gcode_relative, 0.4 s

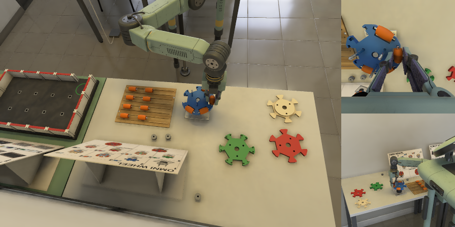R 682 141 94, 0 1 -100, 0 100 1, 22. Base. Camera 1153 135 838, -45 -18 -88, -17 98 -12

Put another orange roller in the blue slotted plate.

G91 G1 X0.0 Y0.0 Z0.0 A-0.5 B-0.2 C0.0 S37.2
